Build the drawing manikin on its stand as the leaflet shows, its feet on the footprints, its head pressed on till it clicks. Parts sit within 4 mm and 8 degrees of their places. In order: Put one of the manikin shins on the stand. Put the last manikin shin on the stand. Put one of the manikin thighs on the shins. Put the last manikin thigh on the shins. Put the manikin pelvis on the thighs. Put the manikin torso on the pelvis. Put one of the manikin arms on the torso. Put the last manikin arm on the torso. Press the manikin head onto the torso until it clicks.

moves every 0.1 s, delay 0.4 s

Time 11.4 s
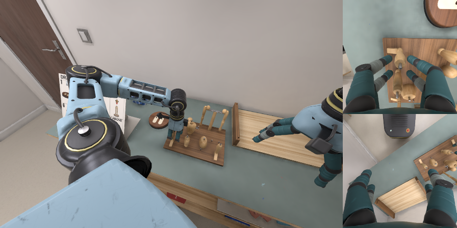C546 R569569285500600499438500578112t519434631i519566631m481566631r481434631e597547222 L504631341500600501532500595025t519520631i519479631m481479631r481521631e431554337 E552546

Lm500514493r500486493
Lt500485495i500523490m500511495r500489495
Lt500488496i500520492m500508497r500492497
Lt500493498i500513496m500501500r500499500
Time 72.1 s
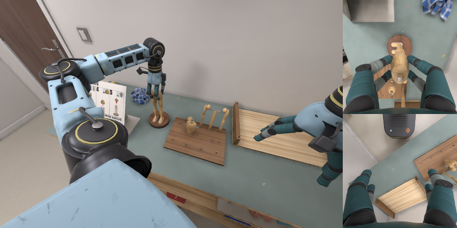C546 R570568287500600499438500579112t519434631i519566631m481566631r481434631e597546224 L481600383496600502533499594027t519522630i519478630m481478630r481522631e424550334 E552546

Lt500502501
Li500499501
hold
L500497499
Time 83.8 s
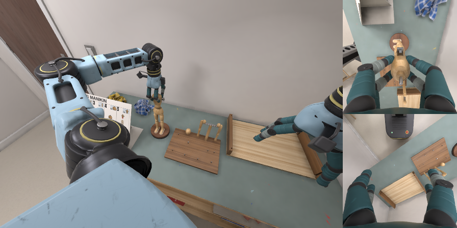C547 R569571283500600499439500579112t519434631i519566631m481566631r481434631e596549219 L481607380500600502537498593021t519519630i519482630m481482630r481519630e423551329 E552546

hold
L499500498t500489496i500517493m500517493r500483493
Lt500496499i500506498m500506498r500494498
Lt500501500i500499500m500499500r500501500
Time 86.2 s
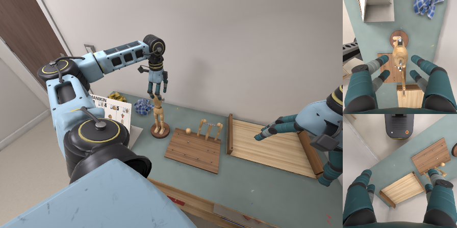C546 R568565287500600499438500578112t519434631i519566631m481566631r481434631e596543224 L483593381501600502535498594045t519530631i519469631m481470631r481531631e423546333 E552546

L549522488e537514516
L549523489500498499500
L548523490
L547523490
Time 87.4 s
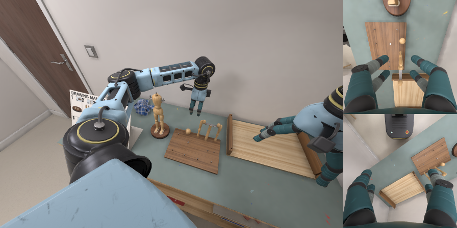C547 R569571283500600499439500579112t519434631i519566631m481566631r481434631e596549219 L533616366499600500533500594045t519530631i519469631m481470631r481531631e460566344 E552546

L499521498
L499514498
hold
hold
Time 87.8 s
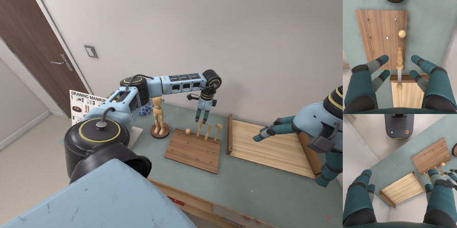C547 R569571283500600499439500579112t519434631i519566631m481566631r481434631e596549220 L540629364499600500533500594045t519530631i519469631m481470631r481531631e467571343 E552546

hold
hold
Lt500488500i500512500m500512500r500488500
hold
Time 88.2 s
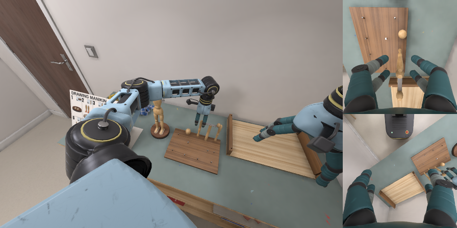C547 R569571283500600499439500579112t519434631i519566631m481566631r481434631e596549220 L540635364500600500533500594045t519530631i519469631m481470631r481531631e467573342 E552546

Lt500488500i500513500m500513500r500487500
Lt500491500i500510500m500509500r500490500
Lt500495499i500508498m500508498r500493498
Lt500496500i500505500m500505500r500495500
Lt500496498i500506497m500507497r500493497
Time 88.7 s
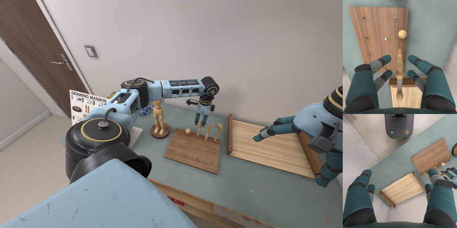C547 R569571283500600499439500579112t519434631i519566631m481566631r481434631e596549220 L540635364500600500533500594028t519522631i519477632m481477632r481523631e467573342 E552546

Lt500492497i500513495m500515494r500485494
Lt500488494i500519490m500522489r500478489
Lr500479490
Lt500494497i500510494m500520490
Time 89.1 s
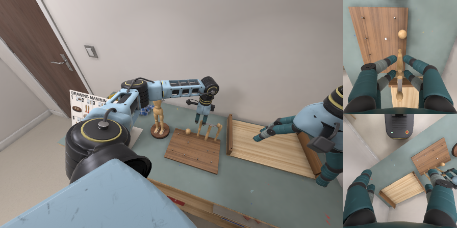C547 R569571283500600499439500579112t519434631i519566631m481566631r481434631e596549220 L540635364500600500533500594010t519513631i519487631m481485631r481515631e467573342 E552546

Li500509495r500480491
Lm500520491
hold
hold
hold
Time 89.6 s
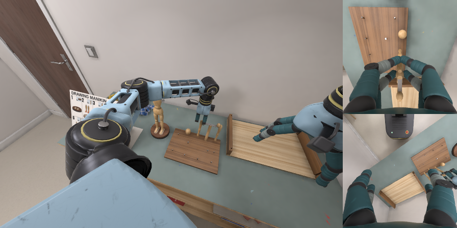C547 R569571283500600499439500579112t519434631i519566631m481566631r481434631e596549220 L540635364500600500533500594000t519507628i519496627m481486631r481514631e467573342 E552546

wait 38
L500497498
L500494498
L500489498
L500484499
L500478499
L499472499
L497465499
L494460500
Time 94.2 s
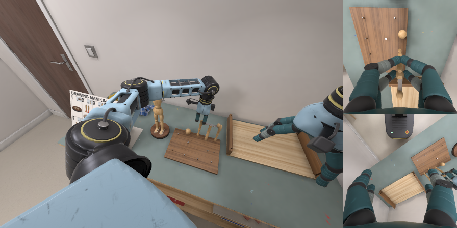C547 R569571283500600499439500579112t519434631i519566631m481566631r481434631e596549220 L540634364500600500533500594000t519507628i519496627m481486631r481514631e467573342 E552546

L487458504
L478460508
L469465514
L462472518
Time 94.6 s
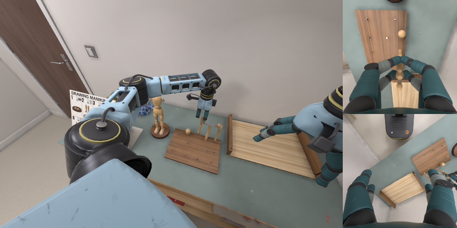C547 R569571283500600499439500579112t519434631i519566631m481566631r481434631e596549220 L540626364500600501533499594000t519507628i519496627m481486631r481514631e466570343 E552546

L459477520
L458480521
L457481521
L457482521
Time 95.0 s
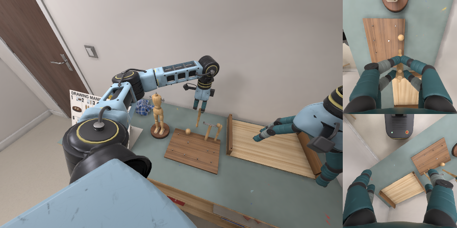C547 R569571283500600499439500579112t519434631i519566631m481566631r481434631e596549220 L534613367500600501533499594000t519507628i519496627m481486631r481514631e461566344 E552546

L456483520500501500500
L455485520
L454487519
L453490519
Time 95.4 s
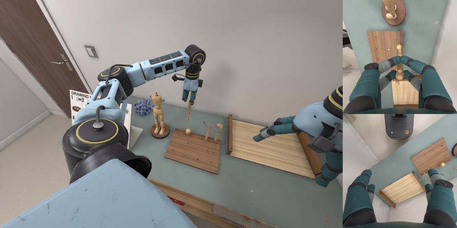C547 R569571283500600499439500579112t519434631i519566631m481566631r481434631e596549219 L521606374500600501533499594000t519507628i519496627m481486631r481514631e451562343 E552546

L453492519
L453494519500501501500
L453496519
L452498518
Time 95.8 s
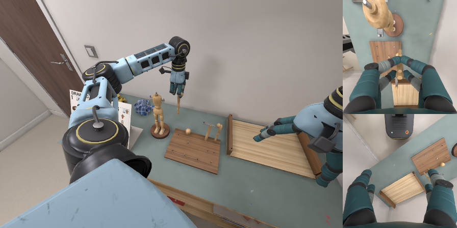C547 R569571283500600499439500579112t519434631i519566631m481566631r481434631e596549219 L506601382501600500534500594000t519507628i519496627m481487631r481514631e442559340 E552546

L454499517
L456499513
L462499506
L467500498
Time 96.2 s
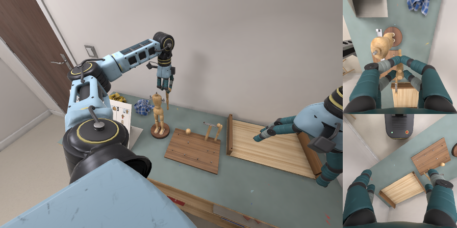C547 R569571283500600499439500579112t519434631i519566631m481566631r481434631e596549219 L491599389500600500535500594000t519507628i519496627m481487631r481514631e435556337 E552546

L477501490e483496488
L485501485
L492501485
L496500488
